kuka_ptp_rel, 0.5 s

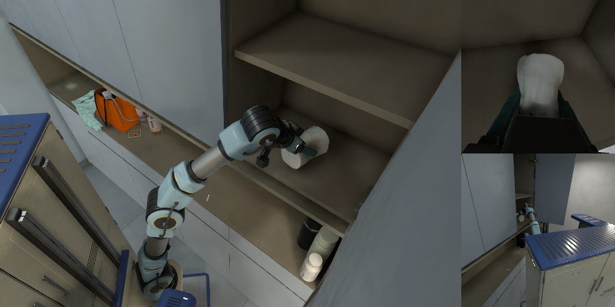R joints 68 11 -21 40 21 86 -17, 293 -643 526, 33 -64 -69, -89 -46 0, 48. Torso joints 446. Camera -233 -380 1113, 66 -6 -75, -10 -100 0

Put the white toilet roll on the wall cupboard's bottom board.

PTP_REL {A1 -0.94, A2 1.00, A3 1.56, A4 3.75, A5 1.58, A6 -4.21, A7 -3.36}
GRIP(45.2)
